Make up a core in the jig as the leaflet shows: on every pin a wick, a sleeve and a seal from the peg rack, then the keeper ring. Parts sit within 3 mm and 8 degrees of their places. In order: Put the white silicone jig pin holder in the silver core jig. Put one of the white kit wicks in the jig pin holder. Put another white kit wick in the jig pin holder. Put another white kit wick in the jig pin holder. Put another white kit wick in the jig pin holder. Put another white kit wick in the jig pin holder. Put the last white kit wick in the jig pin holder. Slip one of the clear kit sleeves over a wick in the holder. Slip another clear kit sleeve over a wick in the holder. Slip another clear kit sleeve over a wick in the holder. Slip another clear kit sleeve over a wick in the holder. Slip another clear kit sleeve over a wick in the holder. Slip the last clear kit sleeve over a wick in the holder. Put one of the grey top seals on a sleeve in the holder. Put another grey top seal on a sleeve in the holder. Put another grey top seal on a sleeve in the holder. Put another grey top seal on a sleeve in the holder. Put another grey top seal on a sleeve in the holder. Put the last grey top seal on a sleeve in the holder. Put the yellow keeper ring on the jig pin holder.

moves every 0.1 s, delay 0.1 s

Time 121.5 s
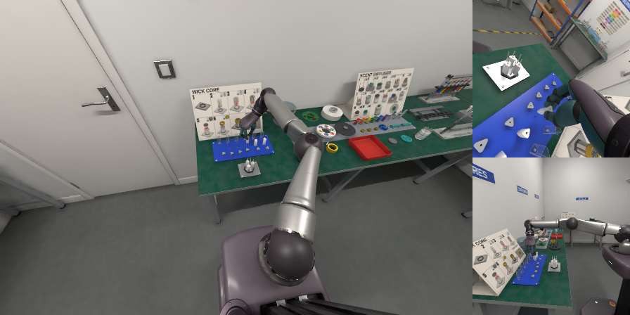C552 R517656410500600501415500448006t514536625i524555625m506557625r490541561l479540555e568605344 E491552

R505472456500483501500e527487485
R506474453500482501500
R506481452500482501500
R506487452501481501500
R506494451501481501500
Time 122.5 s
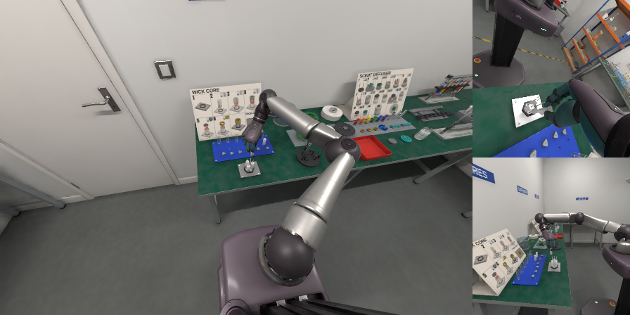C552 R520646375497600503450501414005t514536624i524555625m506557625r490541561l479540555e587597330 E491552

R501504479
R500506489
R500506495
R500505498
R500503499
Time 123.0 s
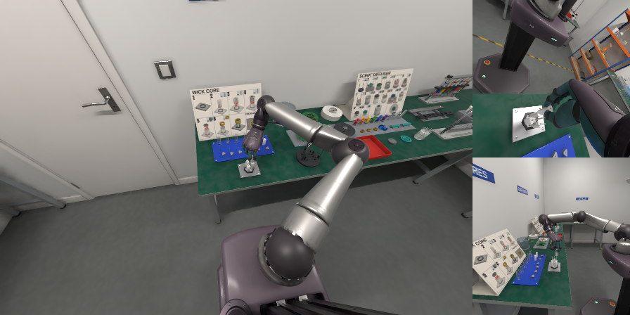C552 R520648368496600502458500409005t514536624i524555625m506557625r490541561l479540555e589597329 E491552

hold
hold
hold
R500500499500500501500
R501501500500502503500
R502502501500504504500
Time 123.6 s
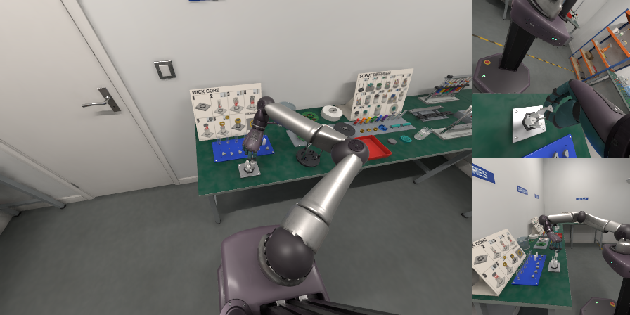C552 R520649368495600502458500409005t514537624i524555625m506557625r490541561l479540555e589597329 E491552

R502503501
R501502500500502502500
R501502499
R501502499
R501503499
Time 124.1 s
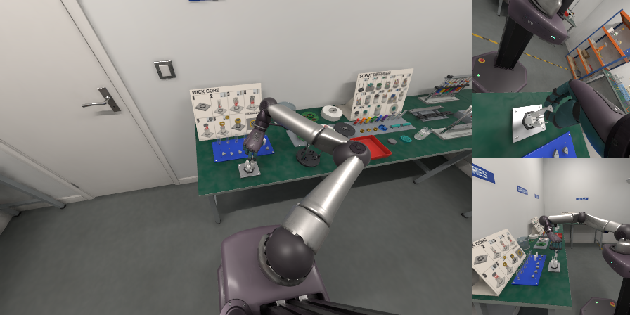C552 R521650369492600502455498411005t514537624i524555625m506557625r490541561l479540555e591599328 E491552

R500503498
R500504498
R499506499
R500507499
R500507500
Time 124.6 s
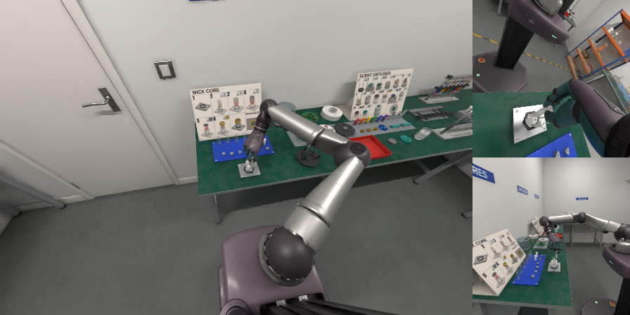C552 R521652369492600502455498411005t514537624i524555625m506557625r490541561l479540555e591600328 E491552

R500507499
R500507499
R500506499
R500505499
R500505499
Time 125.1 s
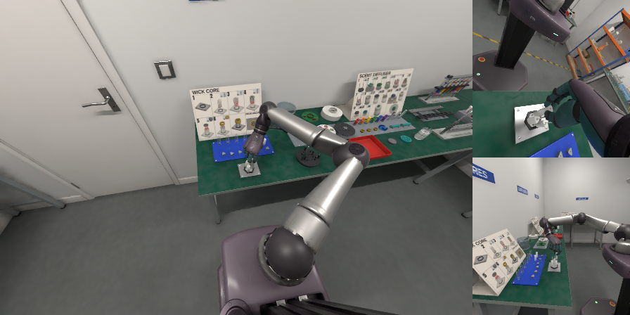C552 R521655369492600502455498411005t514537624i524555625m506557625r490541561l479540555e591601328 E491552

R499506500
hold
hold
hold
hold
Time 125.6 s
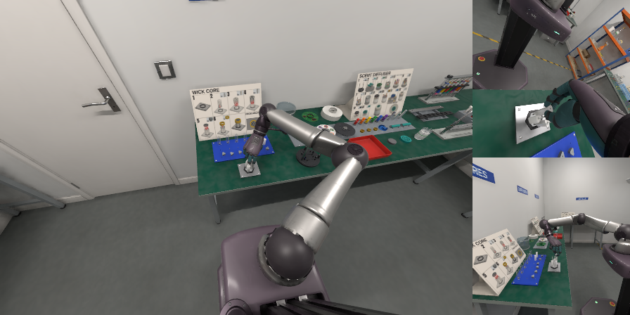C552 R521657369492600502455498411005t514537624i524555625m506557625r490541561l479540555e591601328 E491552

Rt501503500i499498500
Rt500501500i500499500m500499500
Rt500499500i500501500m500501500
Rt500497500i500503500m500504500
Rt500495500i500506500m500506500
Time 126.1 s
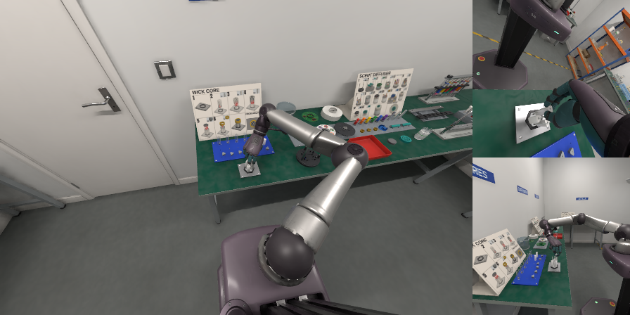C552 R521657369492600502455498411008t514535624i524557626m506559625r490541561l479540555e591601328 E491552

Rt501492500i501511500m500510500r500500502l500500502
Rt501494500i500508500m500506500
Rr500500502
Ri499501500r500500502l500500502
Rr500500502
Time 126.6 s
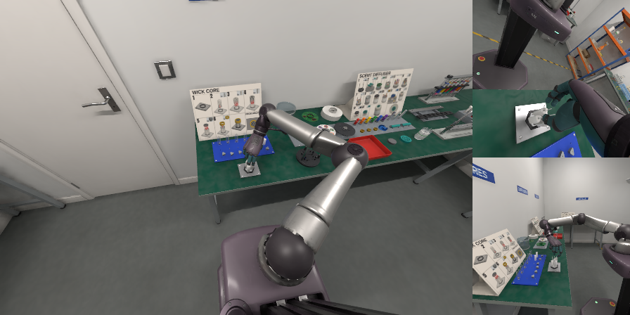C552 R521657369492600502455498411024t515528625i524566626m506567625r490541563l478540557e591601328 E491552

hold
Rr500499501l500499501
Rr500499501
R500498499l501499501
R500497499
R501496499
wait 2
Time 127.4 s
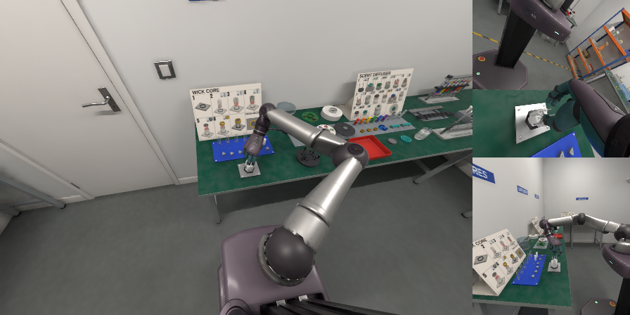C552 R521656369492600502455498411024t515527625i524566626m506567625r490540566l479539560e591601328 E491552

hold
hold
R500498508t500499500i500501500
R501497517500501500500e491505509
R503497528499506500500
R505497536499512499500
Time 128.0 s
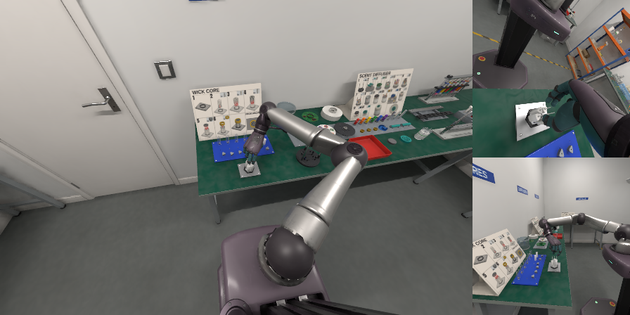C552 R521655372492600502455498411026t515527625i524567626m506567625r490540566l479539560e589602330 E491552

R508497541499518498500
R508497544499521498500
R508499545499523498500
R508500546499524498500
R509502548499525497500e481506514
